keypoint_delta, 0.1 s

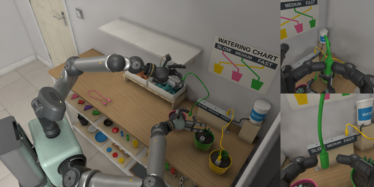R 259 909 810, 83 8 56, 54 13 -83, 30, tips 0 -25 129, 23 100 131, 0 23 131, -23 102 129. L 176 630 765, 92 39 0, 0 0 -100, 7, tips 0 15 129, 23 -77 145, 0 -10 131, -23 -78 145. Base. Camera 1107, -2 68 74, 100 3 0

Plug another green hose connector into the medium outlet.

R499499502t500500500i500503497m500500500r500500500 L500500500500500507500500493t500490496i500500500m500518486r500500500 B500500500
